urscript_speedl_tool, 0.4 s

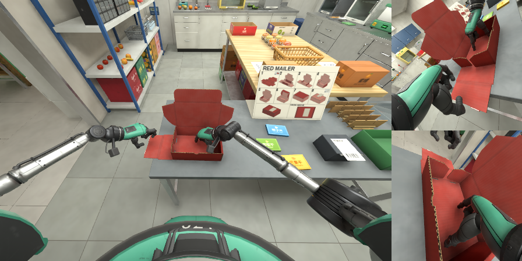R 39 569 371, -1 100 2, -77 -2 64, 64, tips 14 -9 124, 14 96 126, 6 45 63, -11 43 56, -22 42 51. L -231 527 370, 19 97 16, -76 25 -60, 27, tips 16 -18 107, 16 -77 108, 6 -43 75, -10 -40 66, -21 -39 60. Base. Head 0 47. Camera 584, 0 77 64, 100 0 0

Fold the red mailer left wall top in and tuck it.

speedl(in_tool([0.000, 0.000, 0.000, 0.00, 0.00, 0.00]), a=5) # right
rq_move(123) # right
set_thumb([0.000, 0.000, 0.000]) # right
set_index([0.000, 0.000, 0.000]) # right
set_middle([0.000, 0.000, 0.000]) # right
set_ring([0.000, 0.000, 0.000]) # right
set_little([0.000, 0.000, 0.000]) # right
speedl(in_tool([-0.009, 0.016, 0.033, 0.26, 0.05, 0.63]), a=5) # left
rq_move(183) # left
set_thumb([0.000, 0.000, 0.000]) # left
set_index([0.000, 0.000, 0.000]) # left
set_middle([0.000, 0.000, 0.000]) # left
set_ring([0.000, 0.000, 0.000]) # left
set_little([0.000, 0.000, 0.000]) # left
set_base([0.000, 0.000, 0.000])
set_head([0.00, 0.00])
